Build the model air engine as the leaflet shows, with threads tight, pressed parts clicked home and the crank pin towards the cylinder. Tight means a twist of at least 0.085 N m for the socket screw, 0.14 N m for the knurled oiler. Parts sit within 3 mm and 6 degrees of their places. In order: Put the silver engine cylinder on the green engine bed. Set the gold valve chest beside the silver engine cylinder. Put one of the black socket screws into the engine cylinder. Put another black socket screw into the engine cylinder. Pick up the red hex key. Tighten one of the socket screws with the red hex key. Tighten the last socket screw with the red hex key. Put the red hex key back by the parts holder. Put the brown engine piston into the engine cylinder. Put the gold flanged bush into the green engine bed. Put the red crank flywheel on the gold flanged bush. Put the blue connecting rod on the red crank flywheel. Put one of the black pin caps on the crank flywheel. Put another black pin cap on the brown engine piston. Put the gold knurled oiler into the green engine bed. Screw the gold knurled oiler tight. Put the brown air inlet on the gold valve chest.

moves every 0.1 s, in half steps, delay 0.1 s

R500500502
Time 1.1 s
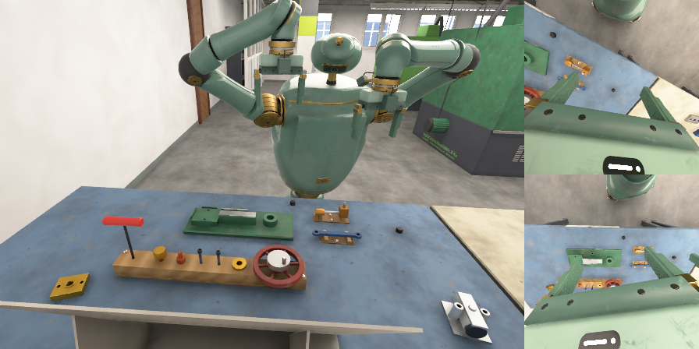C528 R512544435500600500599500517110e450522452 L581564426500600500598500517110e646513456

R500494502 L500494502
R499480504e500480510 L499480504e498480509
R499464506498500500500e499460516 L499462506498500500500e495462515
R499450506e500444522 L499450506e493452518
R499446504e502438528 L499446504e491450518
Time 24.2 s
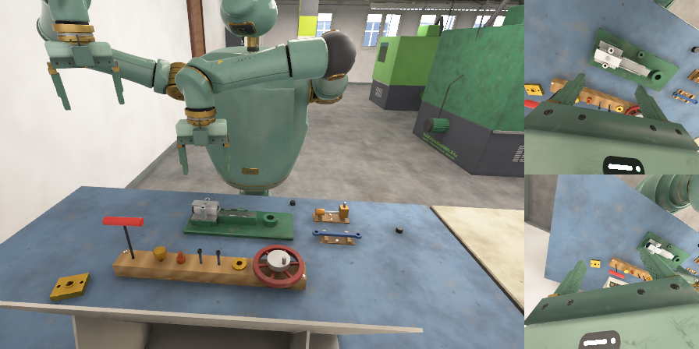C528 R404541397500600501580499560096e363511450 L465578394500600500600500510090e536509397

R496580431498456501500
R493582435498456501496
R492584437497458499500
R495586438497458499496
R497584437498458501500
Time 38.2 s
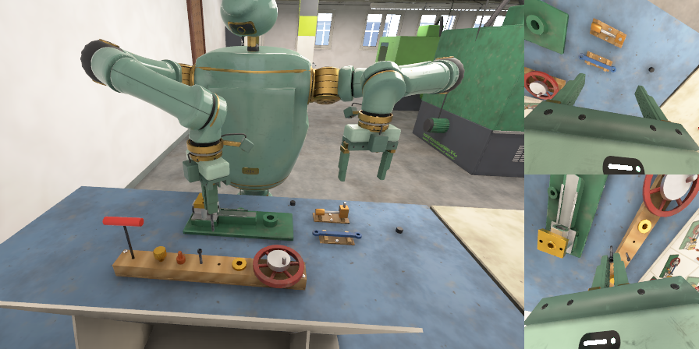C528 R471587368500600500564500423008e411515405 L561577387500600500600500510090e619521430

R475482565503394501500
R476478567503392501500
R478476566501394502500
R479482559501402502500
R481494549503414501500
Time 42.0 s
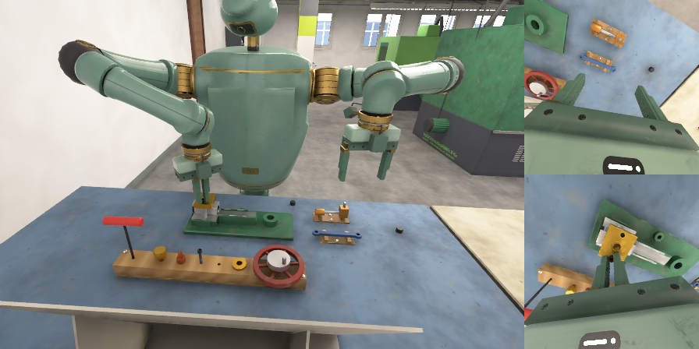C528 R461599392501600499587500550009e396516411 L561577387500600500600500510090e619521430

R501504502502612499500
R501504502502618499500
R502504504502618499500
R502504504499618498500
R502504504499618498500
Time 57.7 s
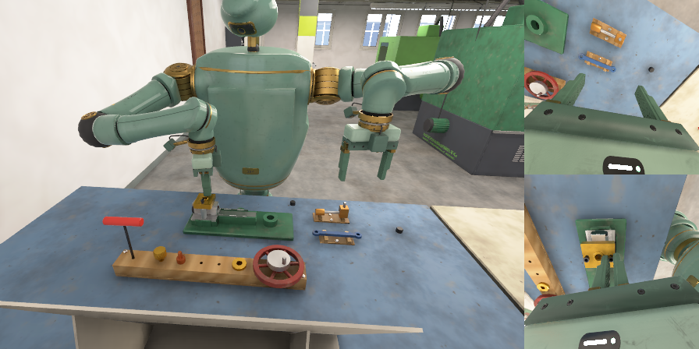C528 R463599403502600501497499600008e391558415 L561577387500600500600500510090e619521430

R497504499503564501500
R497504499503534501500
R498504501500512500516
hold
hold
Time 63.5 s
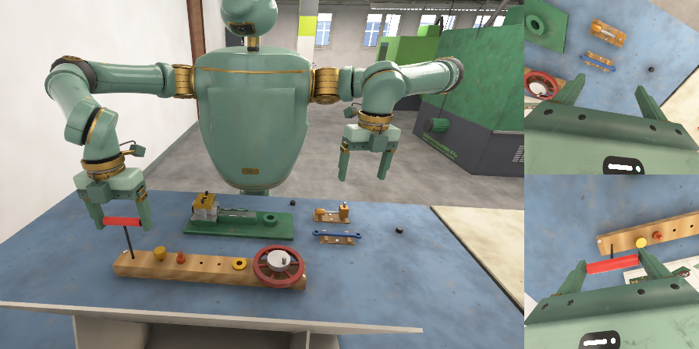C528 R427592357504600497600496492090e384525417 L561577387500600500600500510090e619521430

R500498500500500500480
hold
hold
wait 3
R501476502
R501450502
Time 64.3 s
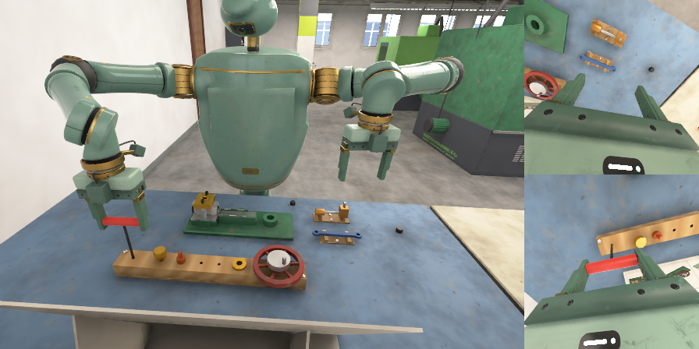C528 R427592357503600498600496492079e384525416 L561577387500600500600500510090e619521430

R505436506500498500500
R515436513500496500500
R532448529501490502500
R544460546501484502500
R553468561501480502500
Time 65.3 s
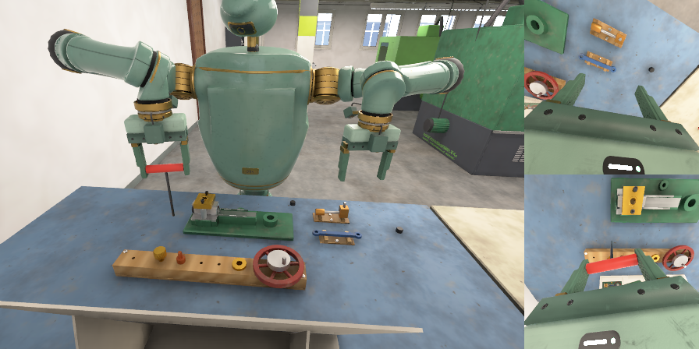C528 R448570378501600499598499518079e387511419 L561577387500600500600500510090e619521430

R564476565501478502500
R554488558501480502500
R537504540502486499500
R521516521
R509516509502498499500
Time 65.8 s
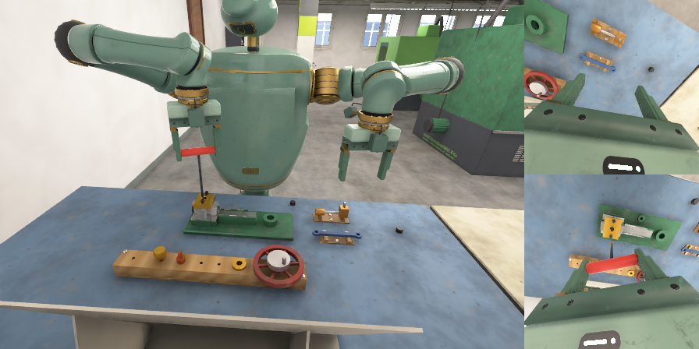C528 R462567392500600500594500534079e394507416 L561577387500600500600500510090e619521430

R504510505500498500500
R504504503
hold
hold
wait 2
R490502502503500501500
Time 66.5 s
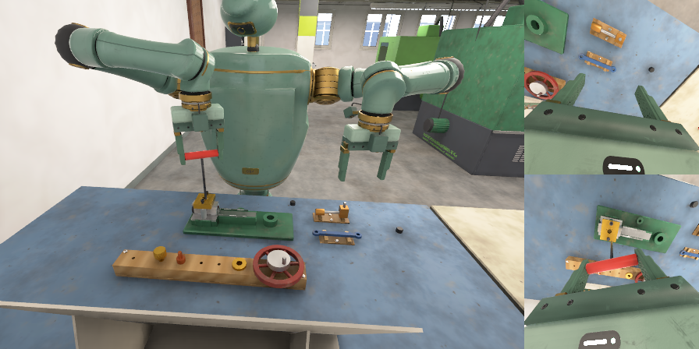C528 R463569392500600500594500535079e394508415 L561577387500600500600500510090e619521430

R483504501505500502500
R486504502504500500500
R494504501
R500506500
R503506501
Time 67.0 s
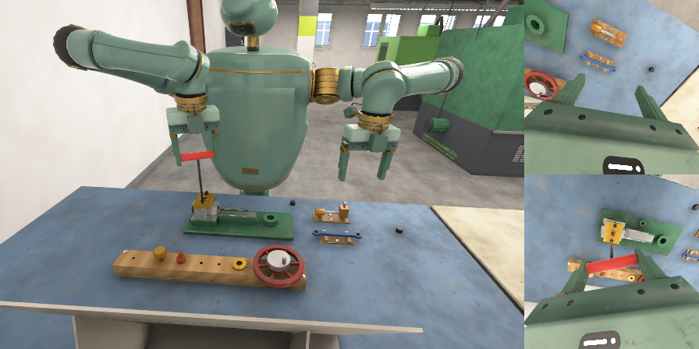C528 R461570393500600502594499535079e393509415 L561577387500600500600500510090e619521430

R501504502
hold
hold
R500500500500550500500
R500500500500600500500
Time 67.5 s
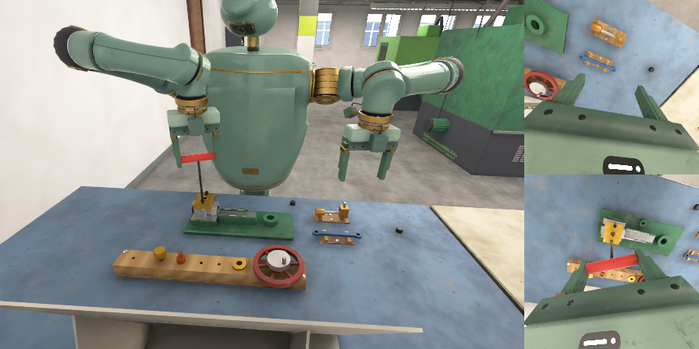C528 R461571393499600502594500535079e393509415 L561577387500600500600500510090e619521430

R499502498500620500500
R498500496499620498500
R499500498500622500500
R500502500498622501500
R498502501498622501500e494524496
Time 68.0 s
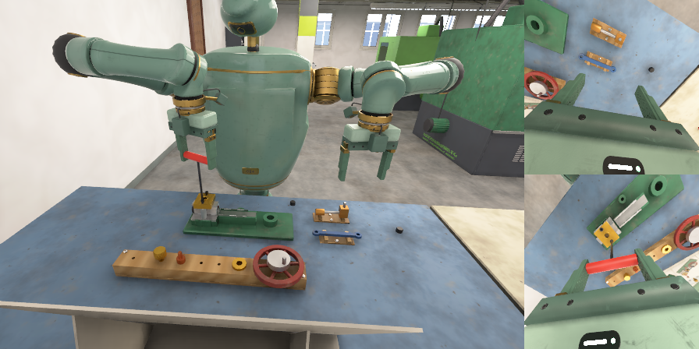C528 R461571393502600503579500438079e391513415 L561577387500600500600500510090e619521430

R498502501500620500500
R498502501500622500500
R499502503500622500500
R501502502500622500500
R501500502500620500500
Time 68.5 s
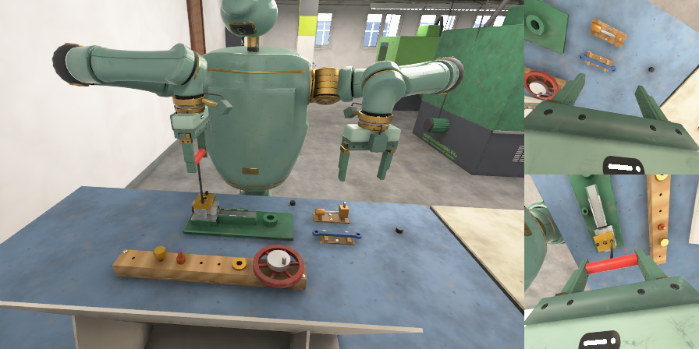C528 R461571393503600499479500402079e390518414 L561577387500600500600500510090e619521430

R501500502500620500500
R499502503500622500500
R499502503500622500500
R499502503500622500500
R501502502502622499500
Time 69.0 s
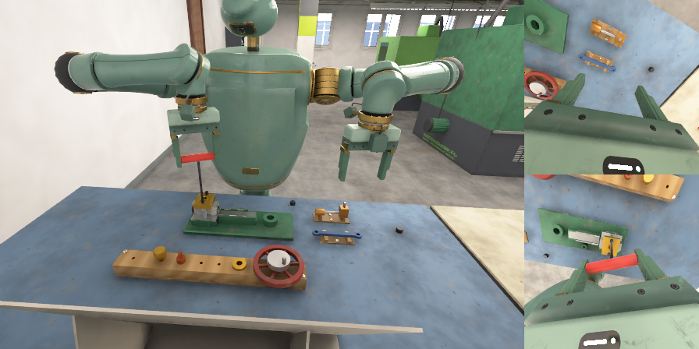C528 R461571393501600497403500476079e391523412 L561577387500600500600500510090e619521430

R500502500502622499500
R501502502502622499500
R501502502502622499500e511532490
R503502501502622499500
R503502501502622499500
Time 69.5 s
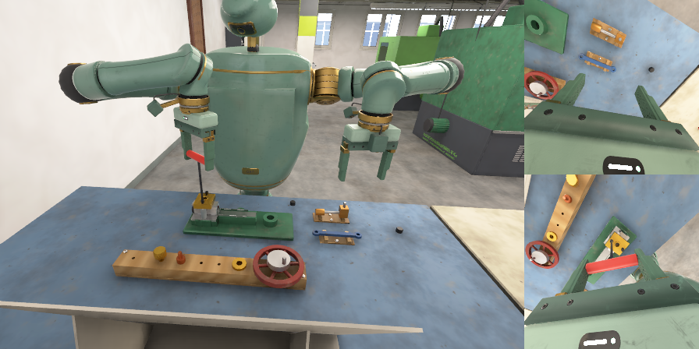C528 R461571393498600498436500577079e393529410 L561577387500600500600500510090e619521430

R500502500502620499500
R500502500501610497500
R498494501
R498488501500500500500
R498488501500440500500
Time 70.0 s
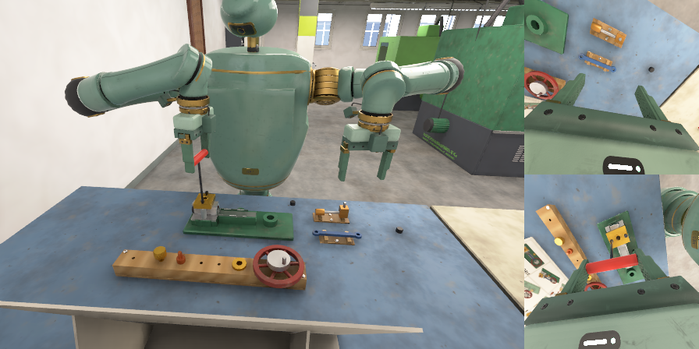C528 R461571392498600501524500597079e394535409 L561577387500600500600500510090e619522430

R501494502500402500500
R501498502500386500500
R498498501500384500500e492480506
R498498501500382500500
R500498500499382498500
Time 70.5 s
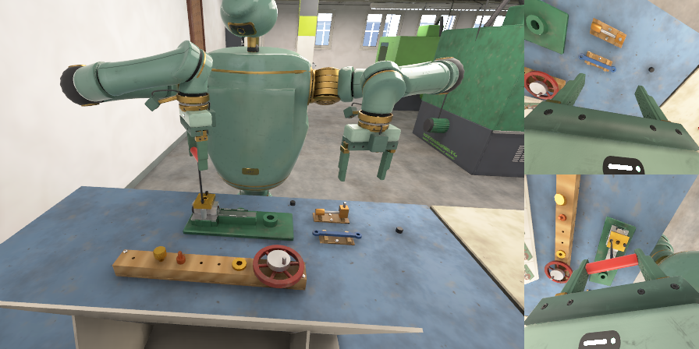C528 R461570392498600499445499584079e393529410 L561577387500600500600500510090e619521430

R501498502497382499500
R501498502498382501500
R500498500500382500500
R500498500500382500500
R501500502500382500500
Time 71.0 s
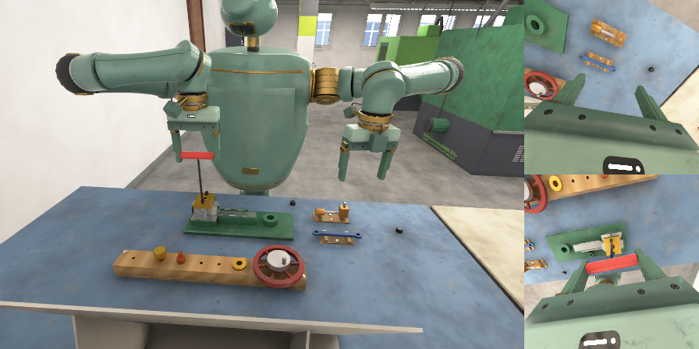C528 R461570393500600497400500490079e391522412 L561577387500600500600500510090e619521430

R501498502500382500500
R501498502500384500500
R501500502500384500500
R501500502500382500500
R500498500500382500500
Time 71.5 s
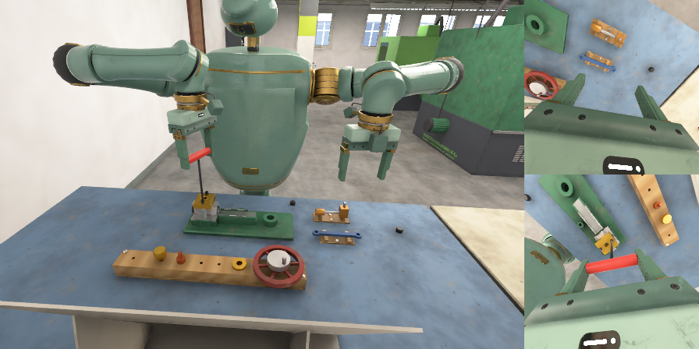C528 R461570393502600498461499408079e390517414 L561577387500600500600500510090e619521430

R500498500500382500500
R500498500500382500500
R499498503500382500500
R499498503500382500500
R498500501500382500500
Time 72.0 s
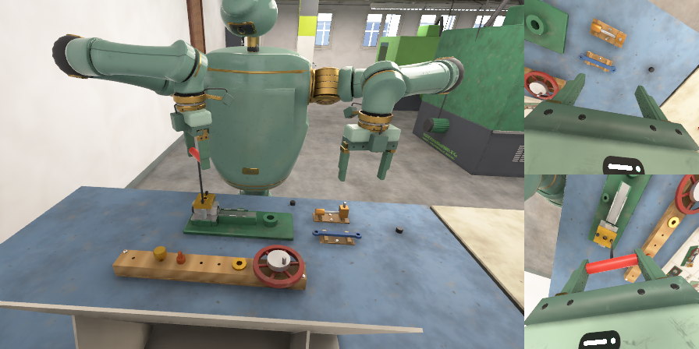C528 R461570393502600501564499423079e391513415 L561577387500600500600500510090e619521430

R500498500500382500500
R498498501500382500500
R498498501500388500500
R498502501501424502500
R501504502501464502500
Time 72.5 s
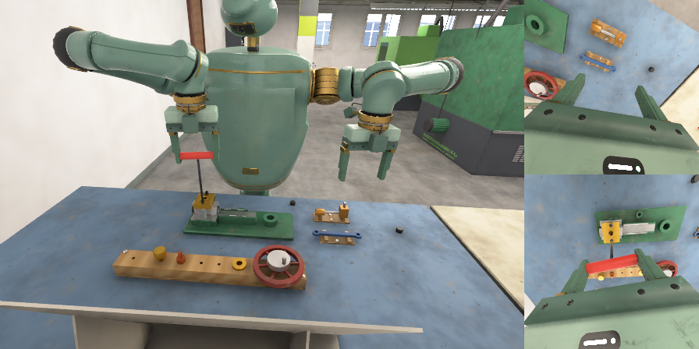C528 R460570393500600503598499519079e392509415 L561577387500600500600500510090e619521430

R501506502500488500500
R498508501
R498506501
hold
hold
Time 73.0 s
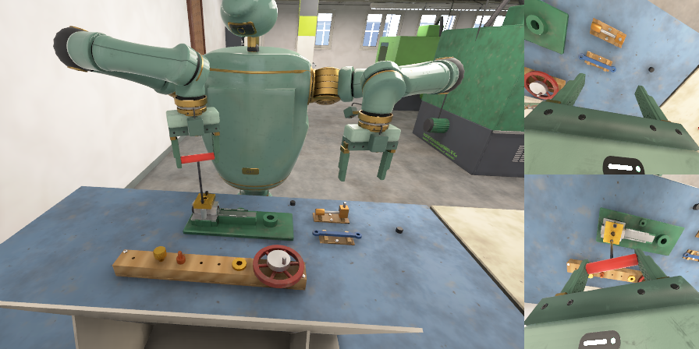C528 R461571392500600503594499535079e393510415 L561577387500600500600500510090e619521430

R499500503501550502500
R500500500501598502500
R498500501500620500500
R498500501500622500500
R498502501500622500500
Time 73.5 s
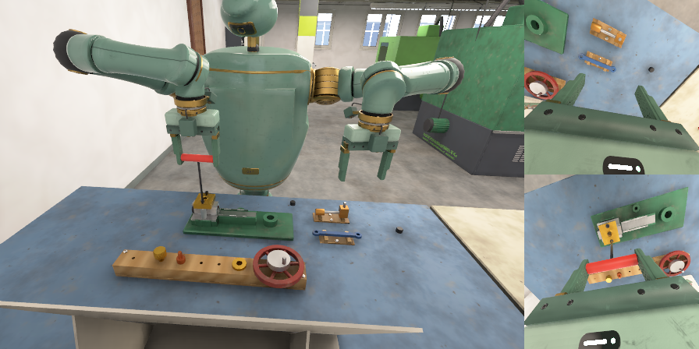C528 R461571393501600503598500478079e392512415 L561577387500600500600500510090e619521430

R498502501501620502500e496522495
R498502501501620502500
R496502502501622502500
R496500502500622500500
R499500503501622502500
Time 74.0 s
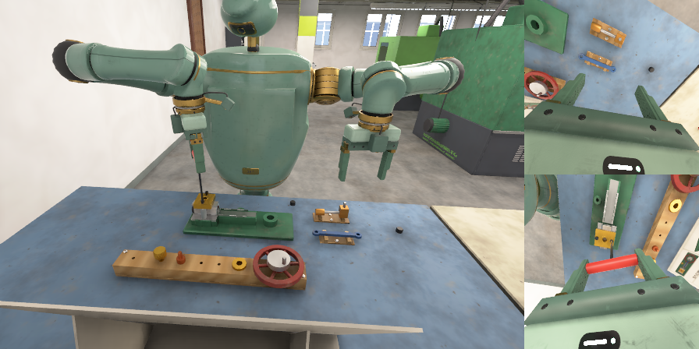C528 R461571393503600501524500403079e390517414 L561577387500600500600500510090e619521430

R499500503501622502500
R499500503501622502500
R499500503501622502500
R499500503501622502500
R499502503501622502500
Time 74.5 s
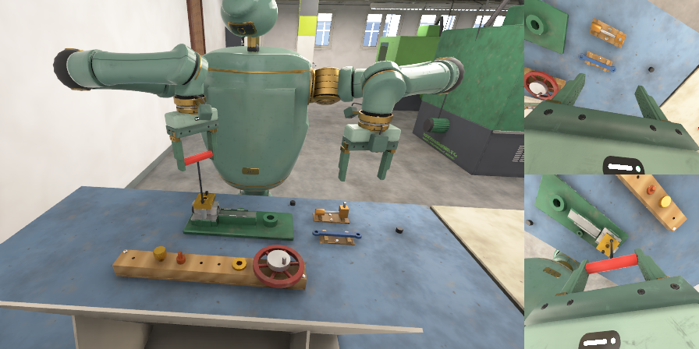C528 R461572393502600498423500436079e390521413 L561577387500600500600500510090e619521430

R499502503501622502500
R499502503501622502500e506530490
R499500503501622502500
R500502500501622502500
R500502500501622502500
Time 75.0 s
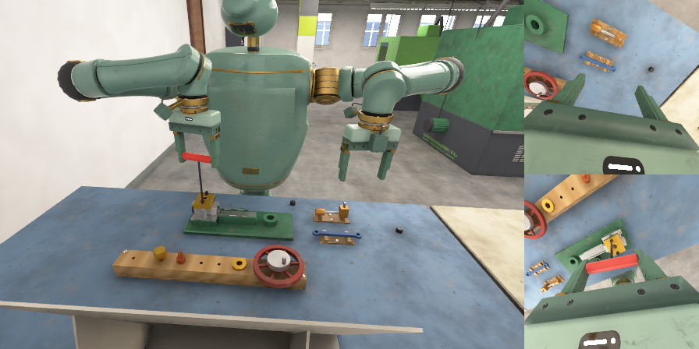C528 R461572393499600497409500542079e392527411 L561577387500600500600500510090e619521430

R500502500501620502500
R500502500500620500500
R499502503500622500500
R499500503500612500500
R498494501
